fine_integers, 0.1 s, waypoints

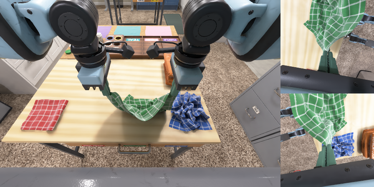R 428 -112 983, 0 1 -100, 100 -1 0, 2. L 428 111 983, 1 0 -100, -100 1 -1, 2. Base. Head 0 53. Camera 199 0 1272, 61 0 -80, 0 -100 0
42838,-11197,98266,-22260,-22146,-103,180,42849,11144,98303,-22108,22305,-101,209,0,0,0,-2,9210

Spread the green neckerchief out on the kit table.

42633,-11780,102651,-22240,-22152,-41,405,42900,12108,102705,-21776,21831,-803,497,3,-30,2,-3,9252
